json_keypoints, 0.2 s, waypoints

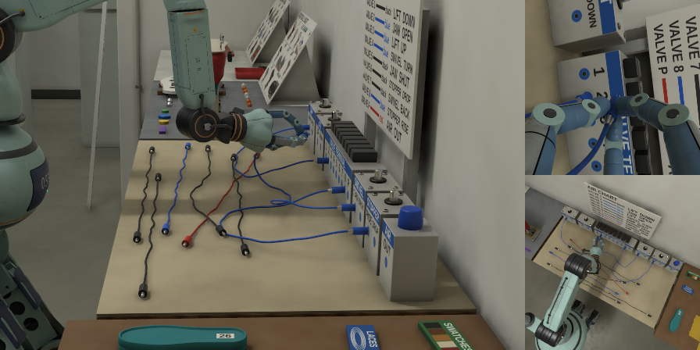R 609 125 891, 88 42 -21, 43 -55 71, 7, tips 0 -11 145, 10 5 144, -10 7 145. Base. Camera 401 -1763 1344, 7 96 -28, 100 -6 2
{"arm": {"points": [502.6, 74.3, 915.5, 602.9, 132.0, 881.2, 614.5, 117.0, 900.4], "thumb": [0.0, -11.2, 144.8], "index": [9.6, 5.3, 144.0], "middle": [-9.9, 7.3, 144.9]}, "base": [0.0, 0.0, 0.000]}

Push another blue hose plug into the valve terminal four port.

{"arm": {"points": [501.2, 61.7, 904.6, 606.8, 108.7, 869.8, 617.2, 90.6, 887.6], "thumb": [2.0, 4.8, 135.8], "index": [-17.9, -9.7, 120.1], "middle": [10.3, -2.8, 132.4]}, "base": [-0.1, 0.0, 0.000]}
